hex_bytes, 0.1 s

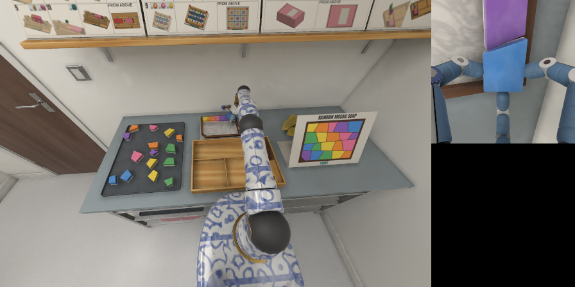R 124 699 773, -12 96 26, 42 -19 89, 43, tips 0 -33 134, 29 18 133, -20 11 129. Base. Camera 744, 0 79 61, 100 0 0

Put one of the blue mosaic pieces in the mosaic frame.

7F87FE81C800800800CCC800800800800800800800800800800800800
